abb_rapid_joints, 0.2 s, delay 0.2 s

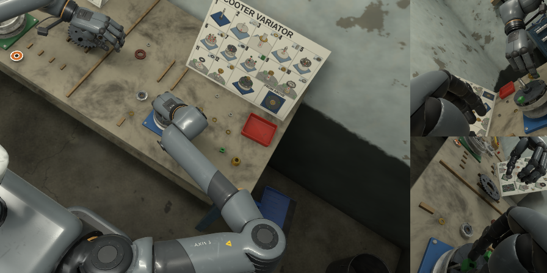R joints 71 70 -86 124 64 -30 4, 532 -62 121, 23 -1 -97, 29 95 6, 3, tips 16 32 123, 24 57 125, 6 45 64, -14 43 56. L joints 38 69 -33 93 137 -53 -68, 599 190 185, 16 -51 -84, -25 81 -54, 31, tips 17 -23 123, 26 -70 124, 6 -71 125, -15 -71 121. Torso joints 668. Base. Camera 103 -277 1106, 41 7 -91, 52 -84 17
T_ROB_R: MoveAbsJ [70.9,70.3,-85.7,124.0,64.4,-30.3,3.7], vmax, fine, tool0;
T_ROB_R: g_MoveTo 2.6;
T_ROB_R: Set_thumb [15.9,31.6,123.5];
T_ROB_R: Set_index [24.3,56.7,125.1];
T_ROB_R: Set_middle [5.6,44.6,63.5];
T_ROB_R: Set_ring [-13.6,43.0,56.0];
T_ROB_L: MoveAbsJ [37.8,68.8,-33.3,92.7,136.9,-53.1,-67.9], vmax, fine, tool0;
T_ROB_L: g_MoveTo 31.2;
T_ROB_L: Set_thumb [16.8,-22.8,123.5];
T_ROB_L: Set_index [25.7,-70.4,124.4];
T_ROB_L: Set_middle [5.6,-70.6,124.8];
T_ROB_L: Set_ring [-14.7,-71.1,121.1];
Set_torso [667.6];
Set_base [0.0,0.0,0.0];

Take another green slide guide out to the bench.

T_ROB_R: MoveAbsJ [65.4,75.0,-82.2,128.2,51.1,-34.4,20.4], vmax, fine, tool0;
T_ROB_R: g_MoveTo 0.0;
T_ROB_R: Set_thumb [18.7,41.6,121.2];
T_ROB_R: Set_index [23.4,47.1,121.7];
T_ROB_R: Set_middle [5.6,44.6,63.4];
T_ROB_R: Set_ring [-13.4,43.1,56.0];
T_ROB_L: g_MoveTo 30.7;
T_ROB_L: Set_thumb [16.7,-22.8,123.5];
T_ROB_L: Set_index [25.8,-69.8,124.3];
T_ROB_L: Set_middle [5.6,-70.4,124.8];
T_ROB_L: Set_ring [-15.1,-71.0,121.1];
